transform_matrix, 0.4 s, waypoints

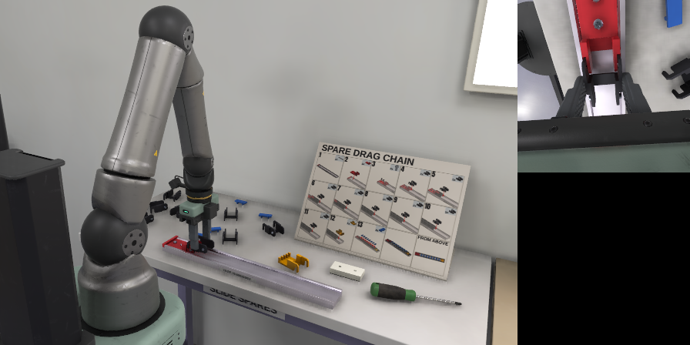R 379 57 48, 0 0 -100, 100 -2 0, 42. Base. Camera -469 -567 603, 83 45 -32, 48 -88 2
matrix: 0.022 1.000 0.002 0.379 1.000 -0.022 -0.002 0.057 -0.002 0.002 -1.000 0.048; gripper: 0.042
base: 0.000 0.000 0.000

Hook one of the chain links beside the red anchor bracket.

matrix: 0.023 1.000 0.002 0.379 1.000 -0.023 -0.002 0.058 -0.002 0.002 -1.000 0.040; gripper: 0.032
